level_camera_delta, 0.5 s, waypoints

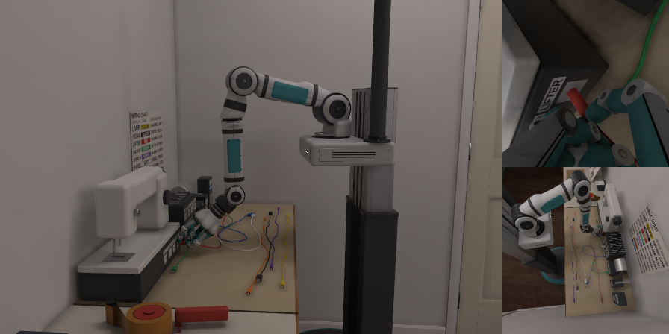R -240 520 1550, -72 69 -12, 64 59 -49, 23, tips 0 24 113, 9 1 131, -16 -18 83, -7 9 133, -27 -8 147. Base. Camera 561, 0 15 99, 100 0 0

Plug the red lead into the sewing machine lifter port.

R503500499500500501498t500504493i494500497m501500503r504495497l500500500 B500500500
